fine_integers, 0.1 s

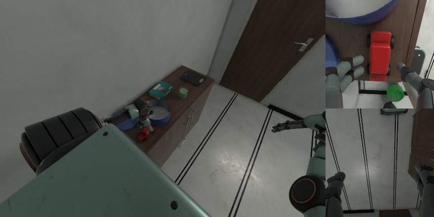R 657 -237 302, 0 0 -100, 0 100 0, 126, tips 0 -75 146, 12 74 147, -12 74 147. L 343 397 70, -1 0 -100, 1 -100 0, 59, tips 0 39 145, 12 -38 146, -12 -38 146. Camera 112 51 788, 48 41 -78, 65 -76 0
65676,-23660,30242,-1,-31396,15,12610,0,-7487,14559,1152,7362,14675,-1151,7362,14675,34350,39717,7041,31406,127,-120,5925,0,3882,14531,1151,-3752,14636,-1152,-3755,14636

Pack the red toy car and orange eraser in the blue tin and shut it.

65656,-23661,30233,-1,-31404,1,12610,0,-7487,14560,1152,7360,14675,-1151,7360,14675,34370,39714,5330,31431,133,-100,5965,0,3904,14531,1151,-3789,14638,-1152,-3792,14639
